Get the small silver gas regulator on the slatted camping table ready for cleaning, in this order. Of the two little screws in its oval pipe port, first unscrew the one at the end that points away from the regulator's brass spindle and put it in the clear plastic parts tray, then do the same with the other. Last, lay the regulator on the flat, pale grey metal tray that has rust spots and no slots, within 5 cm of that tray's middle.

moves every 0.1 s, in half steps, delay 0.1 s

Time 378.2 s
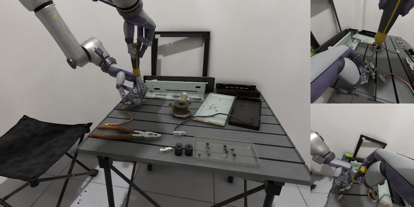C523 R484531413489597521556489582014t513536636i524569638m505564637r489528571 L478574425519579441405500469031t516471636i524427637m505422637r489472570

R500500500501572507500 Li501504499m499516494
R499500501500580508500 Lt496480494i501504499m499517494
R500500500500588508500 Lt496478494i501505499m499517494
R499500499501598510500 Li501505499m499517493
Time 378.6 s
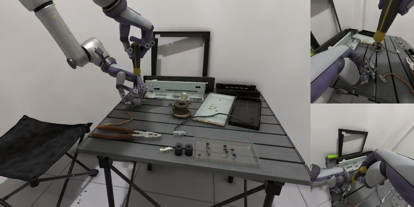C523 R484531413496596526590492542014t513536636i524569638m505564637r489528571 L478574425519579441405500469031t516471636i524427637m506422637r489472570

R497500497502602511500 Li501505499m499517493
R496500498502608511500 Li501505499m499517493
R500500500501606513500 Li501505499m499517494
R500500500501596513500 Lt496479494i501504499m499517494
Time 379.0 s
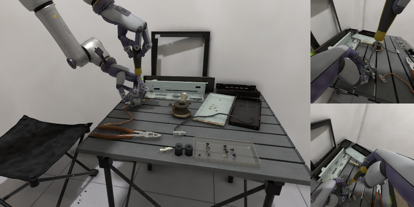C523 R484531413509596526594500466014t513536636i524569638m506564637r489528571 L478574425519579441405500469031t516471636i524427637m505422637r489472570

R499502501501588510500 Li501504499m499517494
R497502500501562507500 Lt496480494i501504499m499516494
R499502499501534504500 Li501504499m499516494
R501504499501516501500 Li501504499m499516494
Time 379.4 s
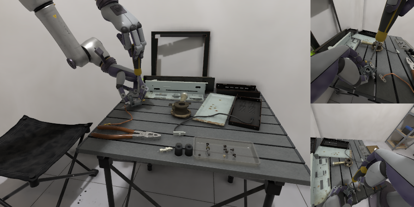C523 R483531412515597518556507418014t513536636i524569638m505564637r489528571 L478574425519579441405500469031t516471636i524427637m506422637r489472570

R503508500t506525491 Lt497479494i501504499m499517494
R501510501 Li501504499m499517494
R500510500 Li501504499m499517494
R500506500 Li501504500m499517494
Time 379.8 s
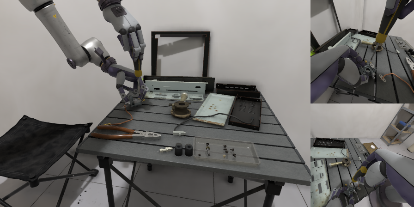C523 R483532412516597518550507414014t513536636i524569638m505564637r489528571 L478574425519579441405500469031t516471636i524427637m505422637r489472570

Li501504500m499517494
Li501504499m499517494
Lt497480494i501504499m499516494
R500500500t505524491 Lt496482495i501503499m499515494
